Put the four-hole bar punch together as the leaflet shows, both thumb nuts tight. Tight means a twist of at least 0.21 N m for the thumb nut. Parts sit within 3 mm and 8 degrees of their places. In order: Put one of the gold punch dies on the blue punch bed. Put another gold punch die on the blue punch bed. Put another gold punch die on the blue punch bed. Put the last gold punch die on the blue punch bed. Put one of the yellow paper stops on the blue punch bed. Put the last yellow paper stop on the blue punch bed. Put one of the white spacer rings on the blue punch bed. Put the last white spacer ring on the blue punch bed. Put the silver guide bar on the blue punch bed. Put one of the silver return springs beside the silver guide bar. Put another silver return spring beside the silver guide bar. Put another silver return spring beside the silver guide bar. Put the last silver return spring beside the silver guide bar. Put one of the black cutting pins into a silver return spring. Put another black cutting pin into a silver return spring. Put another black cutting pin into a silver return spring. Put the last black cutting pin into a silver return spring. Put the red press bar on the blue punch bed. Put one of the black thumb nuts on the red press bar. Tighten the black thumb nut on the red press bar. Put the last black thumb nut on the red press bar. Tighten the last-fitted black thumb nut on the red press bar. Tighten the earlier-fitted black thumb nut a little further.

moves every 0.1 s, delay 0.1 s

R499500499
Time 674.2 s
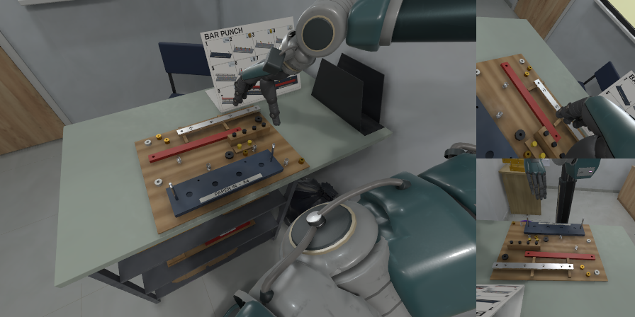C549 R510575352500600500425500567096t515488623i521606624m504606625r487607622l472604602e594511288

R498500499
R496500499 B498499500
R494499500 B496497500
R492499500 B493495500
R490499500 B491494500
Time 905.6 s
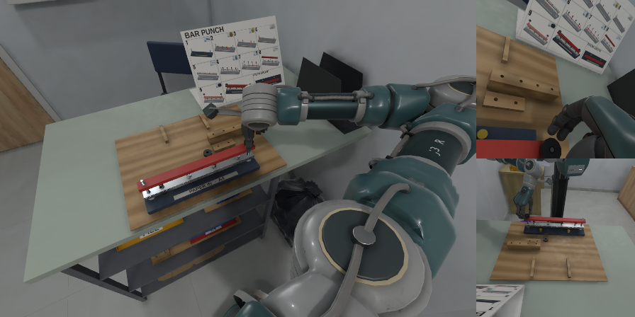C549 R508610362501600499494501600039t516520624i524574626m507574625r490541561l478539555e588553320

R500499499500451501500r500500502l501500502
R500499499500455502500r500500502
R500500500500458501500r500500502e509499487
R500498501500459501500r500500502l500500502
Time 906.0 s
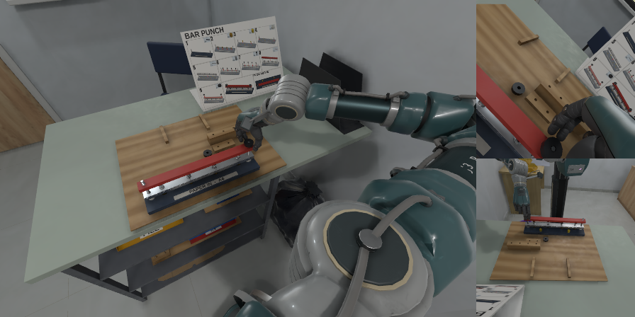C549 R508610361501600500432501573039t515520624i524574626m507574625r490541565l479539558e597552307

R499498501500460501500
R499499500500459501500
R499500499500457501500e490507516
R499500499500454501500
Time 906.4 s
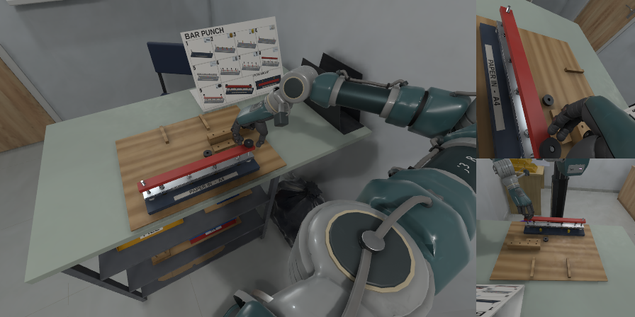C549 R508610362501600500403501523039t515520624i524574626m507574625r490541566l479539559e597553308

R499499499500449500500
R499499499500445500500
R499499499500444500500
R499500499500444500500
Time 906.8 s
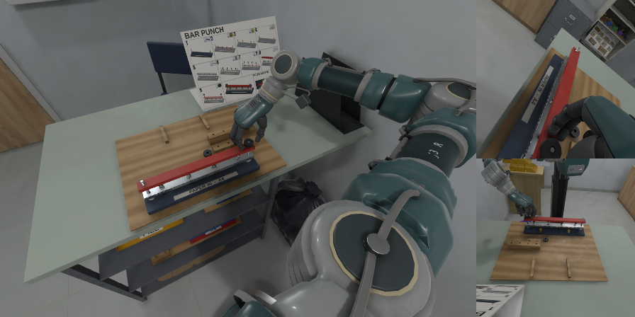C549 R508610362500600500413500451039t515520624i524574626m507574625r490541566l479539559e588555319

R499500499500443499500
R500500499500443499500
R500500499500444499500e462499526
R500499499501456499500
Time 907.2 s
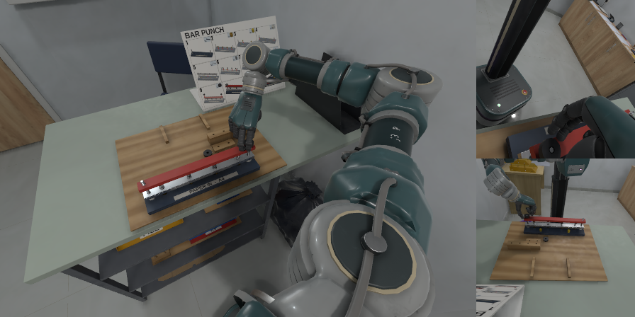C549 R508610362499600500475499403039t515520624i524574626m507574625r490541566l479539559e573555333

R500499499501477498500
hold
hold
hold
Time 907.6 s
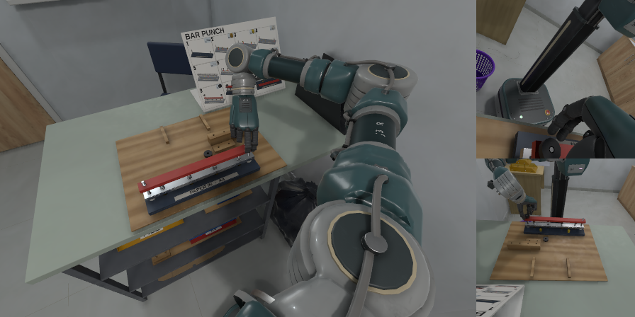C549 R508611362500600500505500400039t515520624i524574626m507574625r490541566l479539559e566556337

Rt500504500i500494500m500495500
R501499498
R501499498t500504500i500494500m500494500
Rt500504500i500494500m500494500
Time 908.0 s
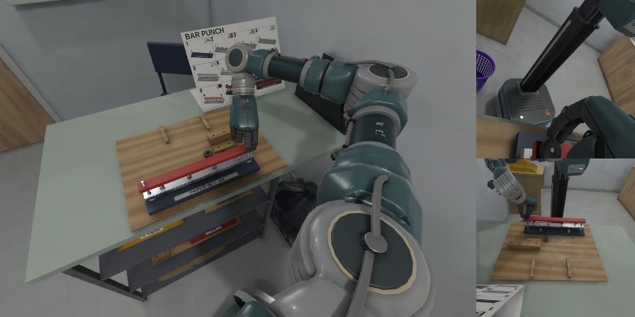C549 R509611362500600500505500400031t515523624i524569626m507570626r490541566l479539559e566556337

Ri500494500m500494500
Rt500503500i500494500m500494500
Rt500504500i500499499m500500499
R500500499500504500500t500503500i500497499m500497499
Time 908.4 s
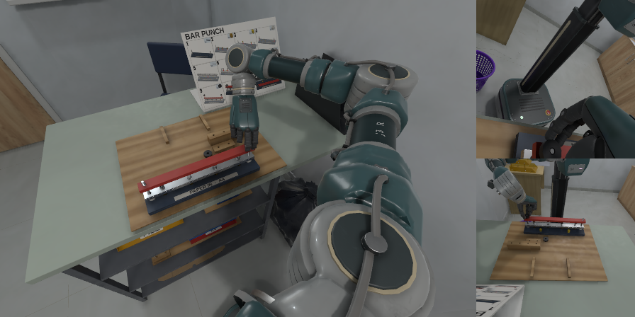C549 R508611362500600500505500400024t515526624i524564626m507565626r490541566l479539559e566556337

R500500500500523500500t500509498i499494498m499494497r500500498l500501498
R501499499500544501500t501514496i498490498m499491497r500500497l501500497
R501499499501555501500t501511497i498491498l501501497
R501499499501558500500t501512497m500491497r500500497l501501498e539500471
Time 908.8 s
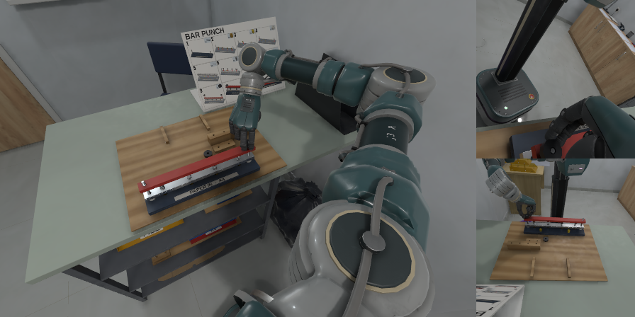C549 R509611362500600500464500407021t515528624i524564626m506566626r490541564l479539557e571556334

R500499499500558500500t502513496i499490497m500490496r500500497l501500498
R500499499500558501500t502514496l500500498
R501499499501558501500r500500497l500500498
R501499499501557501500l500500498
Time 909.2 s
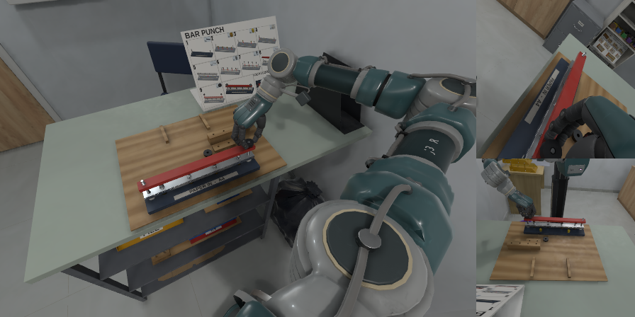C549 R508610362501600499407501463021t515528624i525563626m507565625r490540561l479540554e587554321

R501499499501552501500e525501468
R501499499501546501500r500501497l500501498
R501500499501542500500
R501500499500540500500
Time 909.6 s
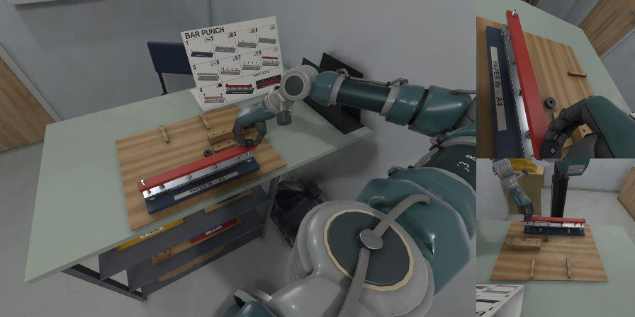C549 R508610362500600500406500533021t515529624i525563626m507565625r490541558l479540552e597553309

R501500499500539500500e504498494
R501500498500540500500t502514496r499501499l500501499e502509499
R501500498500543499500
R501500499501547499500
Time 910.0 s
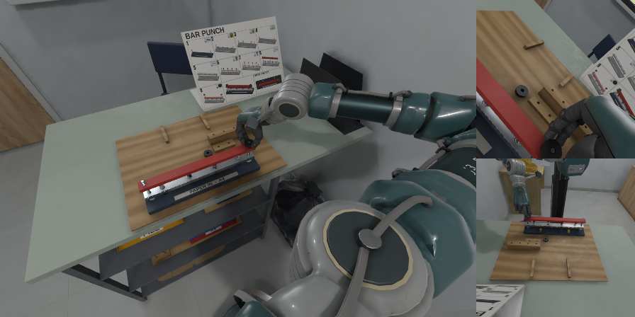C549 R508610362499600499438500579020t515529624i525563626m507565625r490542556l478541551e598552306

R501500499501552499500
R501500498500556499500
R501500498500557499500
R500500499500558499500
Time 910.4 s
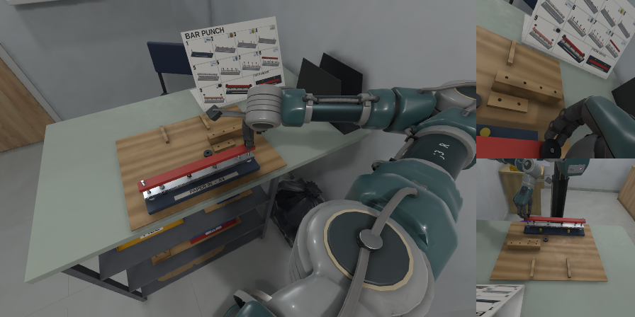C549 R508610362499600500509501600020t516528624i525563626m507565625r490542556l478542551e590554318

R500500498500558499500
R500499498500556499500t500512497i498492498m500493498r500501500
R500499498500539499500t500505499i499497499m500497499
Rt501500500i500501500m500501500r500499500
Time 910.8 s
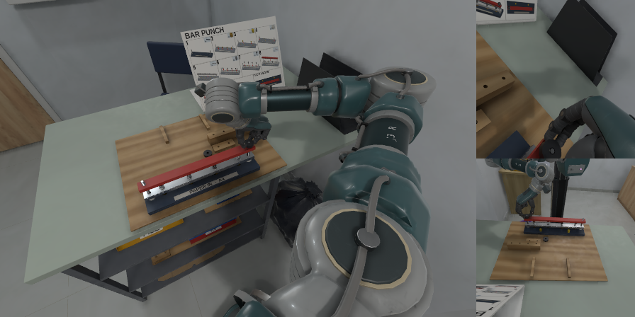C549 R508610362499600500578500563021t516528624i525563626m507565625r490543556l478542551e572556334

R501499498500499500500t501499500i500501500m500501500r500499500
R501499498500489500500t501499500i500502500m500502500
R500500498500473500500t500498500i500502500m500502500
R500500499500456500500t499496500i500505500m500504500
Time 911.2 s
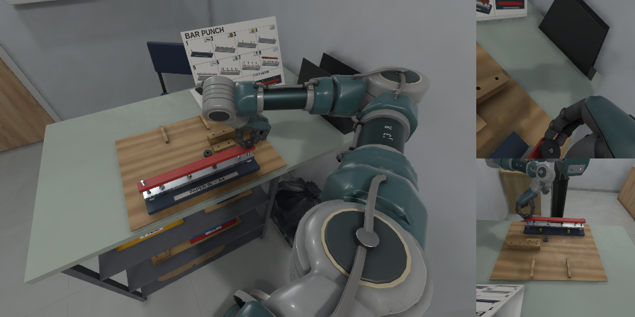C549 R508610362500600500575500566025t517526624i525565626m507567625r490542556l478542551e570556335

R501499498500446500500t498492500i500511499m500507500r500498503l500499501
R501499498501444500500t498495500i499509499r500499506l501498505
R500499498501444500500i499505500r500499505l500498504
R500498499501445501500i499500500r500500503l501498504
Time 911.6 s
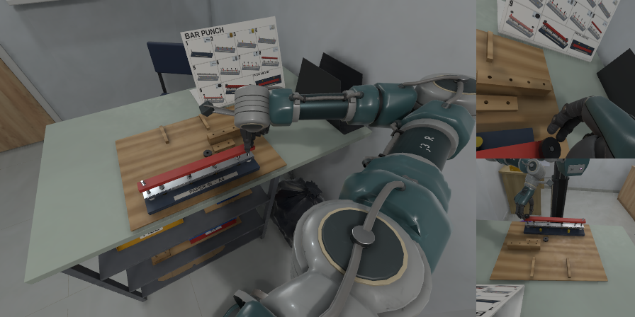C549 R508611361501600499510501600040t515519624i524575625m507573625r490540560l478540554e585554323

R500498499501448501500r500500502l500499505
R500498500501453501500r500500502
R500499500500456501500r500500502e514516480
R500498500500458501500r500500502e510526487
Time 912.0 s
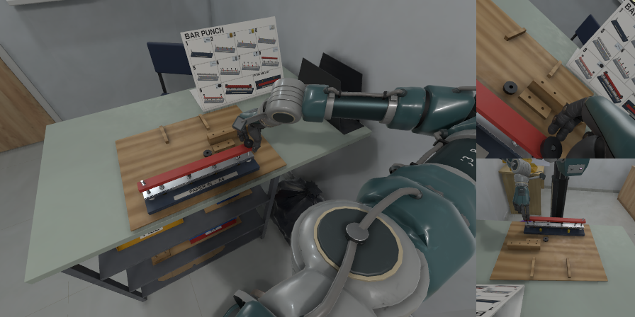C549 R509611361502600500442501581040t515519624i524575625m507574626r490540563l478539559e596549309

R499498501500459502500r500500502
R500499500500459501500r500500502l501500500
R499499500500457501500e492506511
R499499500501456501500
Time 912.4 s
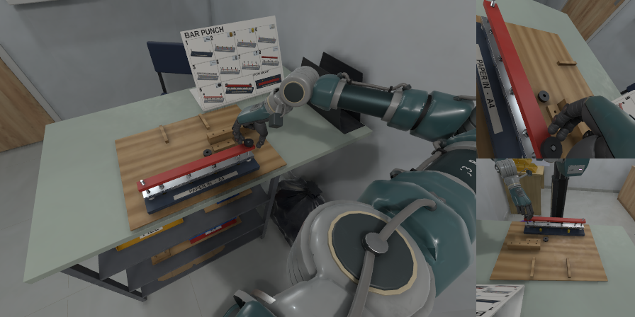C549 R509610362501600500406501534040t515519624i524575625m507574626r490540566l479539559e598554307

R499499500500452501500
R499500499500447500500
R498499500500444500500
R499500499500443500500
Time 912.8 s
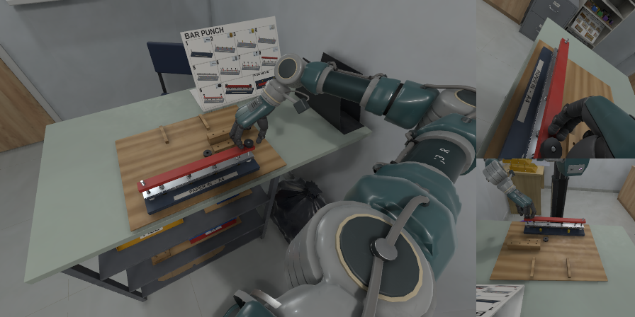C549 R508610362500600500407500464040t515519624i524575625m507574626r490540566l479539559e591556317

R499500499500443499500
R500499499500444499500
R500499499500444499500
R500499498500445499500
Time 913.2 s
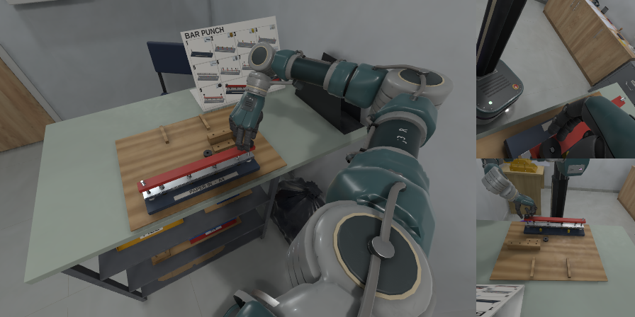C549 R508610362499600500461500408040t515519624i524575625m507574626r490540566l479539559e576555331

R500500498501462499500
R500500499501483499500
hold
R501499499500500499500
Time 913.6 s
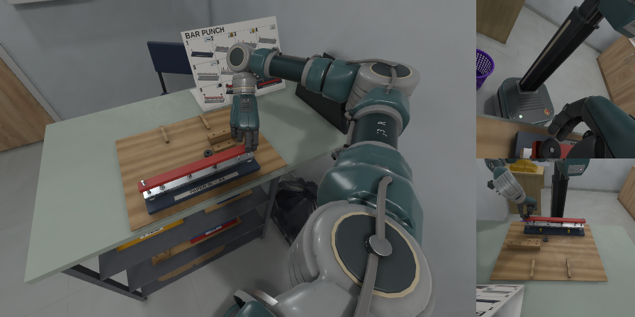C549 R508610362499600500505500400040t515519624i524575625m507574626r490540566l479539559e566555337

Rt500502500i500499500m500498500
Rt500505500i500496500m500494500
R500500498i500496500
Rt500504500i500496500m500494500
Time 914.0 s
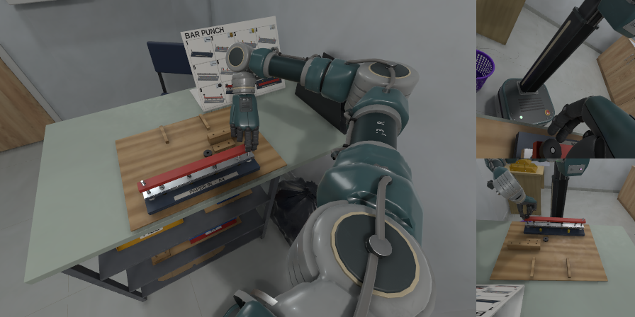C549 R508610362500600500505500400034t515522624i524572625m507570626r490540566l479539559e566555337

R500500499t500504500i500496500m500494500
Ri500496500m500494500
Rt500504500i500496500m500499499
Rt500499500i500496500
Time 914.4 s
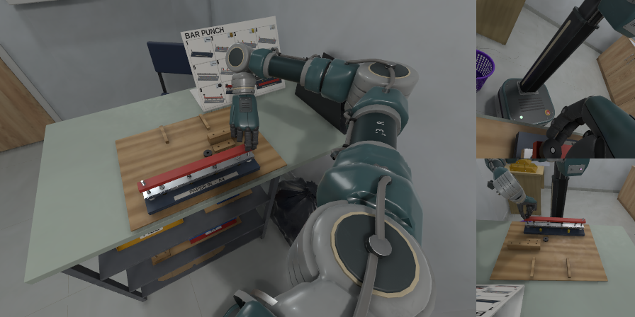C549 R508610362500600500505500400026t515526624i524567625m507566626r490540566l479539559e566555337

R500500499500501500500i500496500
R500500498500514500500t500503500i500499500m499497500
R501499498501531500500t500510498i499497499m499494499r500500498l500500499
R501499499501541500500t501516496i499494498m499492497r500500497l500500497
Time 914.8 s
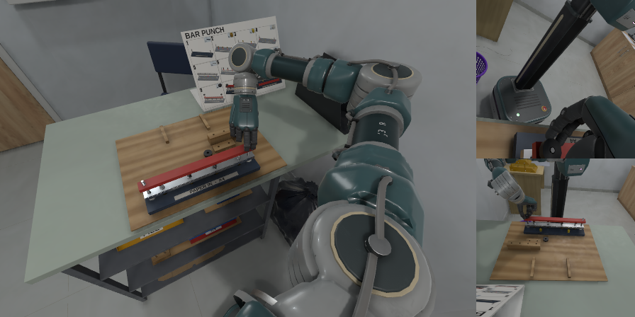C549 R509611362500600500491500400024t515526625i524565626m506566626r490540566l479539559e567555337

R501499499500544501500t501513497l501500497
R500499499500544501500t502513496i499494498m500491496r500500497
R500499499500544500500t502514496i499493498r500500497l501501497
R500499499500544500500t502515496m500490497
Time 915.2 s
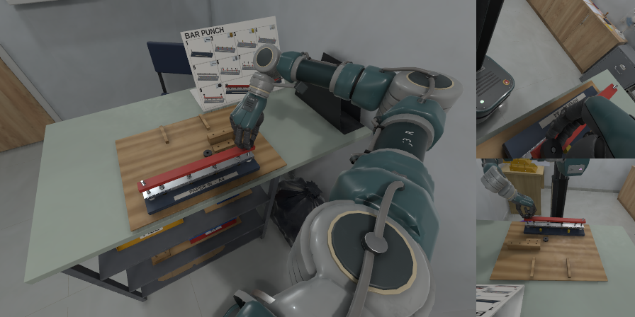C549 R509611362500600500435500424021t515529624i524565625m506566625r490540562l479539556e578555329

R500498499501543501500m500490496r500500497l500500498
R500498499501530501500r500501497l500500498
R500498499501513501500
hold
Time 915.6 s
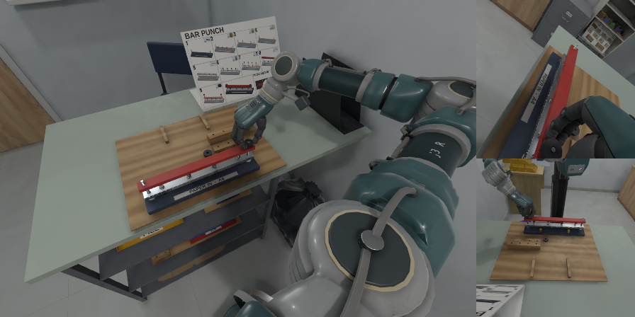C549 R508611362500600500406500465021t515529624i524565625m507566625r490540559l479540553e589554319

Rt501512496i499494498r500501498l500501498
R500499499500500500500t501514496i498493498
Rt501512497i499494499m499491497l500501499
Rt500505499i500498500m500496499r500500501l500500501
Rt500499500i501500500m500501500
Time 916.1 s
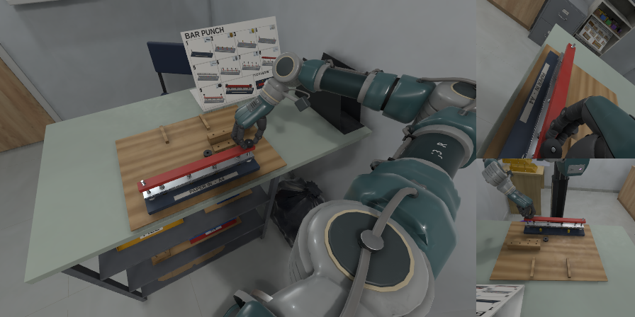C549 R508611362500600500406500466022t515528624i524565626m507566626r490541557l478541552e589554318

Rt500499500i500501500
Rt500498500i500502500m500502500l500499500
Rt500498500i499502500m500502500
Rt500495500i500505500m500504500l501499501
R500492499t500491500i500509500m500508500r500499504l500500503
R499483499i500507500l501500503
R490481501500504500500
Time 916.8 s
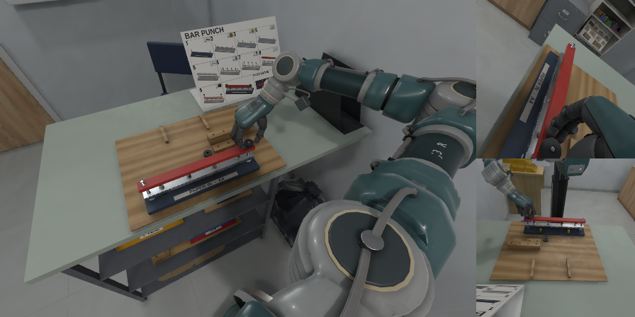C549 R509610362500600500406500466034t515523624i524572626m507572626r490541559l478539553e589554318

R478485503500508500500r500500502l500500502
R464494507500511500500r500500502
R455501509500513500500l500500502
R453511510501514500500r500500502
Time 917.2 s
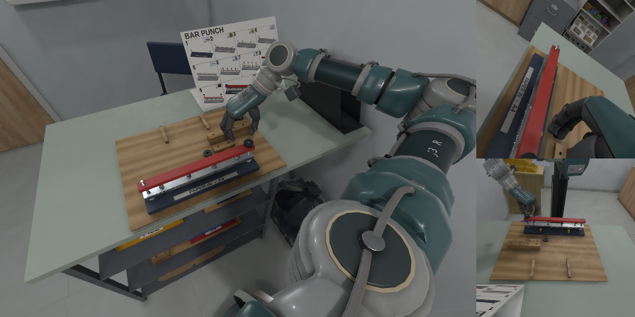C549 R500604364500600500403500475043t515518624i524575626m507577626r491540563l478539556e586554322

R455520510501515500500r500500502l500500502
R461529508501514500500l500500502
R468534507501514501500r500500502
R478534504501512501500
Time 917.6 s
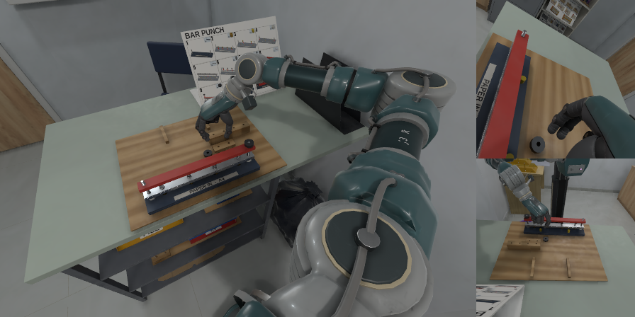C549 R482611368500600500400500495043t515518624i524576626m507577626r491540565l478539559e576556331

R487531502500510501500
R494525500501507500500
R498517499501505500500
R500509498
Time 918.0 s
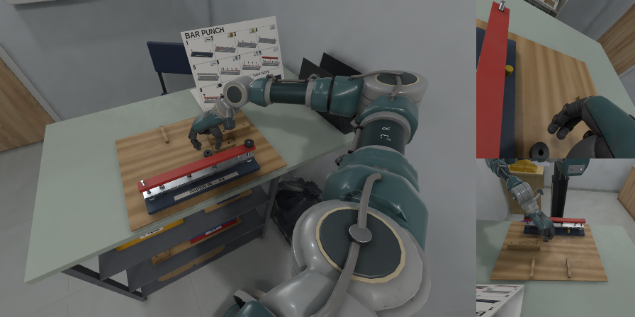C549 R475624370500600500400500510043t515518624i524576626m507577626r491540566l478539559e571558334

hold
R500500499
hold
hold
R499501499
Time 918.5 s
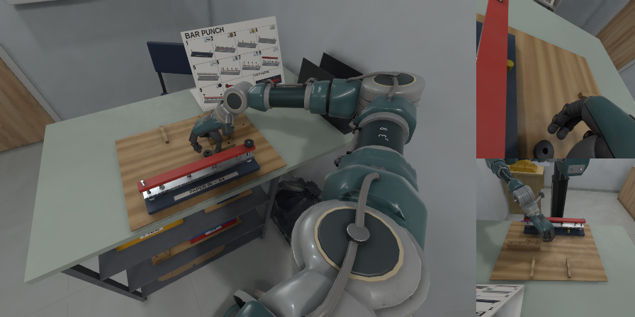C549 R475627370500600500401500512043t515518624i524576626m507577626r491540566l478539559e570558334

R498504498
R498507498
R499509498t500501500i500498500m499497500
R499508499t500505500i500494500m499494500
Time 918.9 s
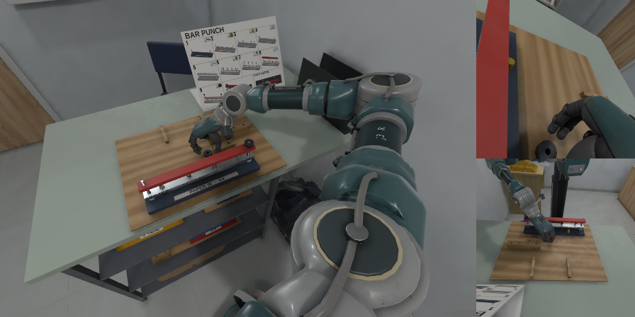C549 R474629370500600500401500512043t515518624i524575626m507577626r491540566l478539559e570559335

R499505499500500500500
Rt500504500i500494500m500494500
Rt500504500i500494500m500494500
Ri500494500m500494500
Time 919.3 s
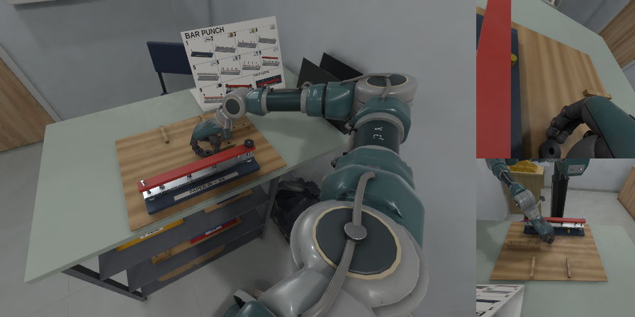C549 R474631370500600500401500512032t515522624i524569626m506570626r491540566l478539559e569559335

Rt500504500i500494500m500494500
Rt500504500i499494500m500494500
Rt500499500i499499499m500494499
R500497498t500503499i499497499m500498499
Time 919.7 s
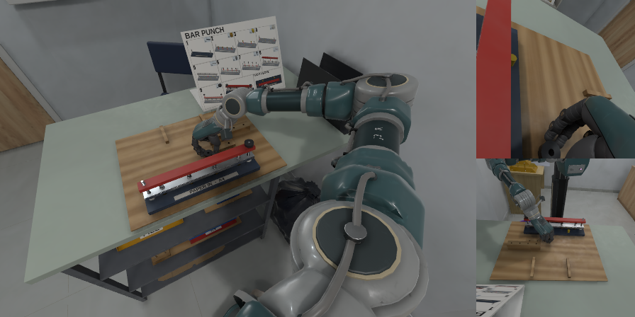C549 R474631370500600500401500512024t515524625i524563626m506563626r491540566l478539559e569559335

R500494498t501512497i499494498m500496497r499500498l501500499
R500490498t501518496i499493498m500495497r500500497l501500497
R500488499t501516496i499493498
R500489499i499492498r500500497
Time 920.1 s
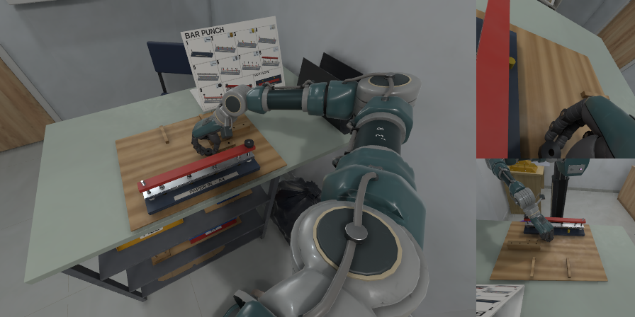C549 R474629370500600500401500512022t515525624i524563625m506562625r490540564l479539557e569559335

R500492498m500494498r500500497l500500498
R500495498l500500498
Rt501515496i498491497m500493497r500500497l501501498
Rr500500497l501501498
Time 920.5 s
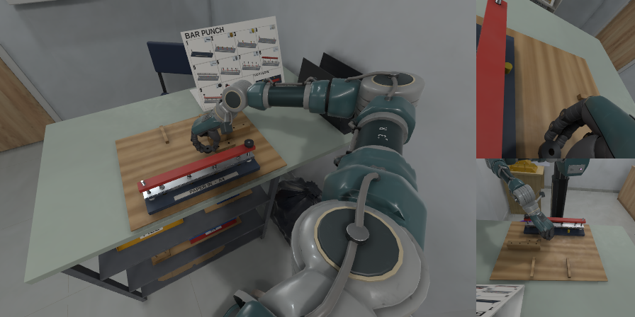C549 R474626370500600500401500512021t515526624i524563626m506563625r490540561l479540555e570558335

Rt502516496l500501498
Rr500501497l500500498
Ri499491497l500500498
hold
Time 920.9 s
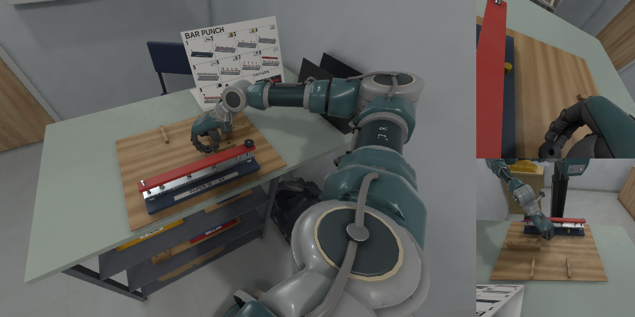C549 R474626370500600500401500512021t515526624i524563626m506562625r491541558l479540552e570558335

R500499498r499501499l500501499
hold
Rt502517495i498491497r499502499
Rm499492497
Rt503518495i498490497
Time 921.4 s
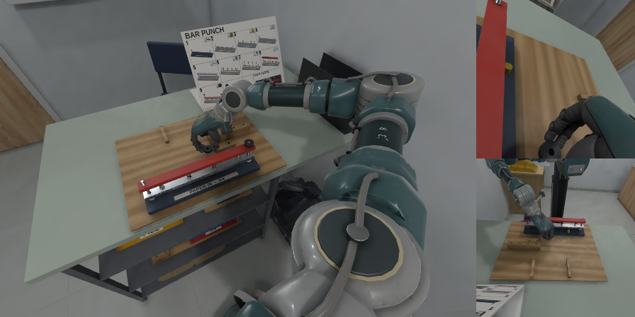C549 R474626370500600500401500512021t515526624i524562625m506562625r490542556l478541551e570558335

R500495498500497500500
R499487497500490500500t503519495
R496478495500481500500t502519495i498489497
R493472492500472500500e487496509
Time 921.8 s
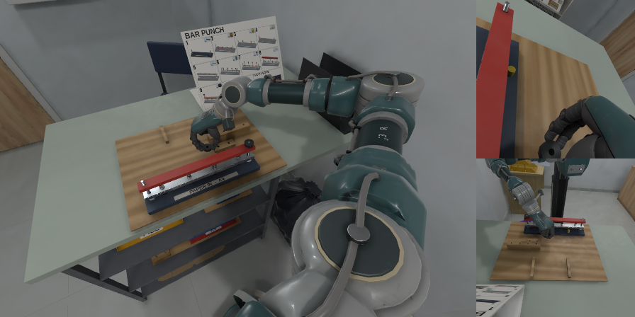C549 R474623370500600500400500502021t516526624i524563626m506562625r490543556l478541551e570558335

R491470488500467500500i498488496m500492497
R488471484500465500500
R486475480500465499500
R484478479500465499500
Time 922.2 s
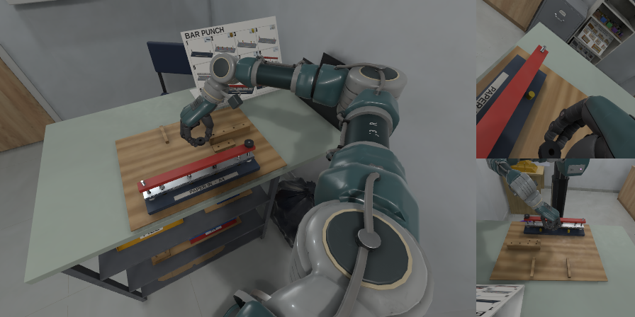C549 R470611365500600500410500457021t516526624i524562626m506562625r490543556l478541551e563557339

R483481478500465500500
R482484476499465500500
R481486475499465499500e461496511
R480488474500465499500
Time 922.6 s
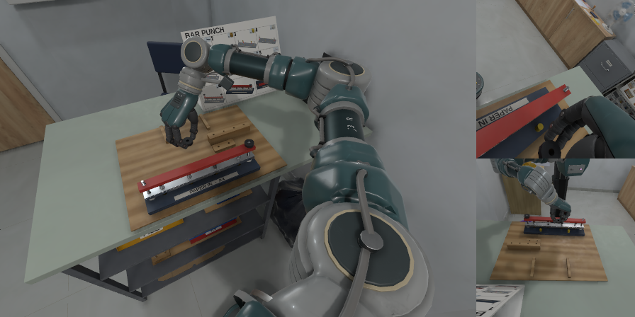C549 R463604355500600500443500418021t516526624i524562626m506562625r490543556l478541551e549557344

R480490474500465500500
R480493474500465500500
R479496473500466500500
R478498472500466499500t501520494e454497501
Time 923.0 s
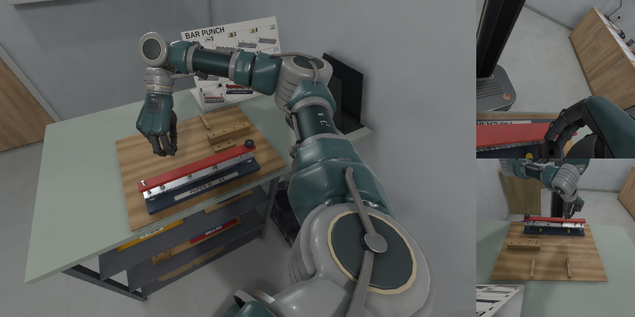C549 R454600345500600500490500400021t516526624i524562626m506562625r490543556l478541551e532556347

R479499472500465499500e455495498
R480500473501465500500
R480503473500466500500
R481507474500467500500
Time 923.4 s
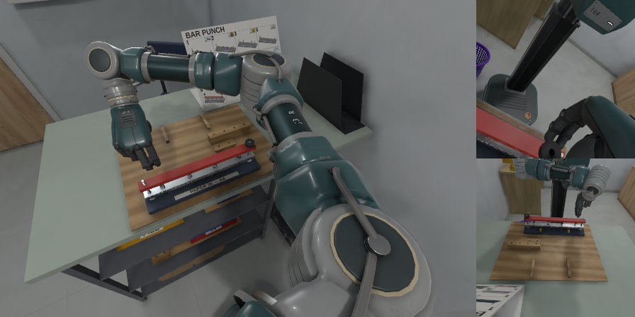C549 R446600334500600500540500408021t515526624i524562626m506562625r490543556l478541551e514555347

R483509478500470500500
R489510485500478500500
R494509491500487500500
hold
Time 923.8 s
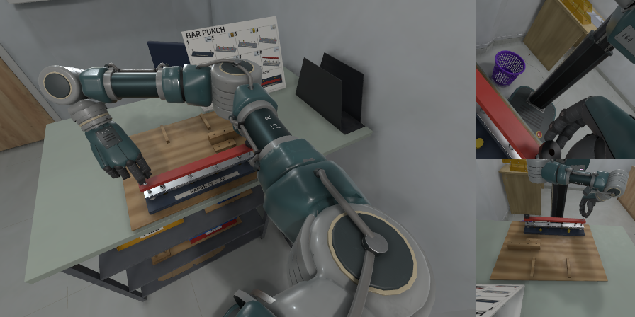C549 R440604327500600500571500430021t515526624i524562626m506562625r490543556l478541551e500557343

R500501498
hold
hold
R500503498
R501507498e499499500
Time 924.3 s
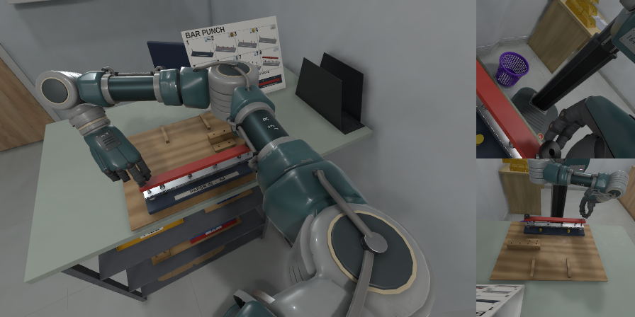C549 R439604326500600500573500431021t515526624i524562626m506562625r490543556l478541551e498557343

R501508499e499496500
R501506499
hold
hold
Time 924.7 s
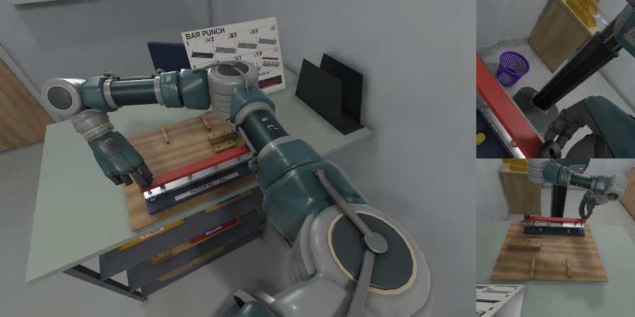C549 R440608326500600500573500431020t515526624i524562626m506562625r490543556l478541551e498557343

hold
R500501499e498495500
R500503499t503519495m500493498e498493500
R500503498
